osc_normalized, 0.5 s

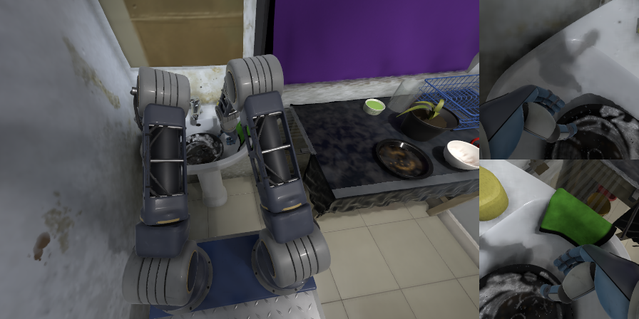R 757 -22 802, 27 58 -77, 1 -80 -60, 38, tips 13 14 104, 18 64 105, 4 65 105, -10 65 102. L 758 219 802, 27 -58 -77, -1 -80 60, 34, tips 13 -17 104, 17 -62 105, 4 -64 105, -10 -65 102. Camera 136 -10 1462, 59 -8 -81, -14 -99 0

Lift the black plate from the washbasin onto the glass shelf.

[-0.002, -0.005, 0.006, 0.000, 0.000, 0.000, 0.05, 0.000, 0.000, 0.000, 0.000, 0.000, 0.000, 0.000, 0.000, 0.000, 0.000, 0.000, 0.000, -0.008, -0.007, 0.004, 0.000, 0.000, 0.000, 0.05, 0.000, 0.000, -0.006, 0.000, 0.000, 0.000, 0.000, 0.000, 0.000, 0.000, 0.000, 0.000]
